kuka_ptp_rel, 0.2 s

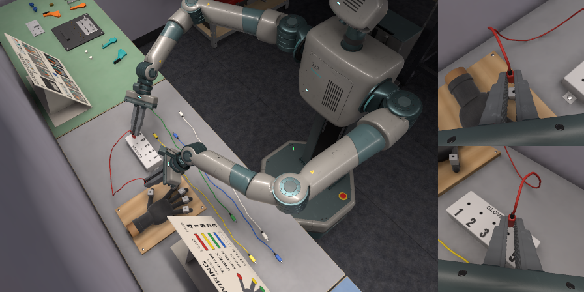R joints 85 70 -102 91 -73 26 -25, 727 -443 902, 64 40 -66, 54 -84 0, 11. L joints 83 2 -94 73 -135 50 56, 801 -187 927, 64 -39 -67, -53 -85 -1, 11. Torso joints 683. Camera 867 437 2032, -28 -45 -85, -80 59 -5

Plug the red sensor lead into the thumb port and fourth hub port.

R: PTP_REL {A1 -1.38, A2 -0.30, A3 0.31, A4 -0.61, A5 0.81, A6 -0.87, A7 -1.32}
R: GRIP(0.1)
L: PTP_REL {A1 -1.58, A2 -0.30, A3 -0.16, A4 -0.77, A5 -2.30, A6 -0.91, A7 0.88}
L: GRIP(0.0)
